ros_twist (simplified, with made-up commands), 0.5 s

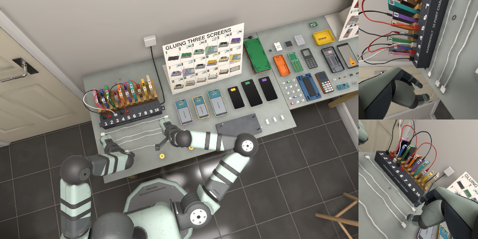R 440 -182 143, -1 13 -99, 100 9 0, 12, tips 12 22 105, 13 57 106, 5 36 63, -8 34 55. L 453 108 88, -1 50 -87, -100 0 1, 9, tips 13 -24 105, 13 -54 106, 5 -37 62, -8 -34 56. Base. Camera 182 -162 1253, 25 -9 -96, -28 -96 2

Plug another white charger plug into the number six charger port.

right_twist: {linear: {x: 0.000, y: -0.001, z: 0.000}, angular: {x: 0.00, y: 0.00, z: 0.00}}
right_gripper: {position: 0.012}
right_thumb: {thumb_x: 0.000, thumb_y: 0.000, thumb_z: 0.000}
right_index: {index_x: 0.000, index_y: 0.000, index_z: 0.000}
right_middle: {middle_x: 0.000, middle_y: 0.000, middle_z: 0.000}
right_ring: {ring_x: 0.000, ring_y: 0.000, ring_z: 0.000}
left_twist: {linear: {x: 0.005, y: 0.015, z: -0.106}, angular: {x: 0.18, y: -0.05, z: 0.04}}
left_gripper: {position: 0.009}
left_thumb: {thumb_x: 0.000, thumb_y: 0.000, thumb_z: 0.000}
left_index: {index_x: 0.000, index_y: 0.000, index_z: 0.000}
left_middle: {middle_x: 0.000, middle_y: 0.000, middle_z: 0.000}
left_ring: {ring_x: 0.000, ring_y: 0.000, ring_z: 0.000}
cmd_vel: {linear: {x: 0.000, y: 0.000}, angular: {z: 0.000}}
